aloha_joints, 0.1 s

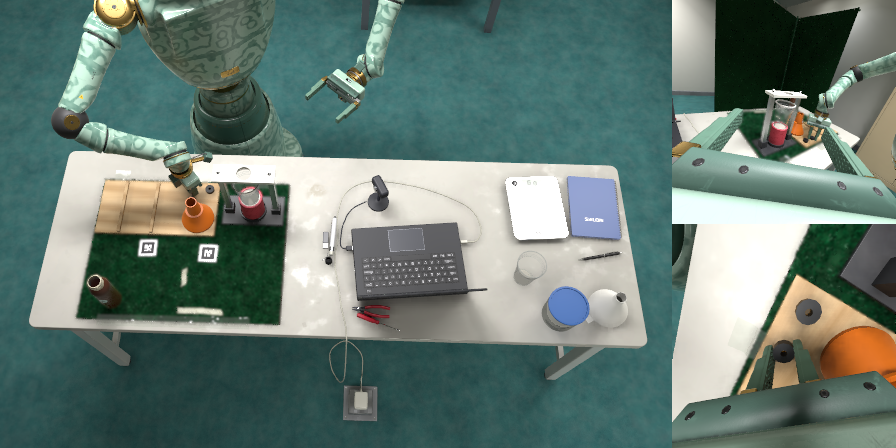R joints 65 51 -106 107 74 -68 -16, 354 -247 22, 0 2 -100, 97 22 1, 26. L joints 73 71 -115 107 -131 -54 35, 409 196 255, 37 -93 2, -93 -37 1, 110. Torso joints 340. Base. Camera 1413 -251 1801, -38 18 -91, 44 90 0
[1.280, 1.237, -2.011, 1.873, -2.278, -0.937, 0.610, 1.00, 1.139, 0.886, -1.858, 1.859, 1.292, -1.192, -0.273, 0.24, 0.340, 0.000, 0.000, 0.000]

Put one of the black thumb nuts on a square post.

[1.280, 1.237, -2.011, 1.874, -2.279, -0.937, 0.610, 1.00, 1.149, 0.894, -1.856, 1.876, 1.302, -1.205, -0.267, 0.15, 0.340, 0.000, 0.000, 0.000]
